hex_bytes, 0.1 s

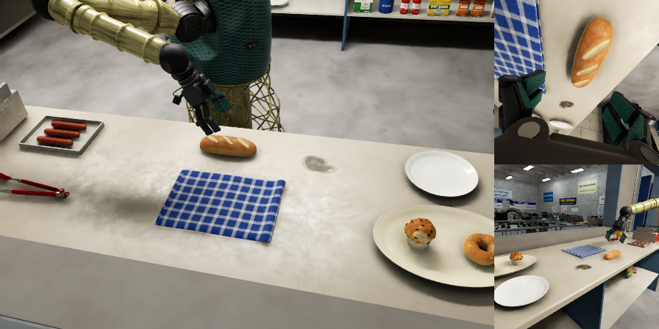R -136 813 1132, 48 87 -14, 27 0 96, 105. Camera 940, -4 66 75, 100 6 0

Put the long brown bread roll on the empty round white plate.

82B80F86E8037E28001C5
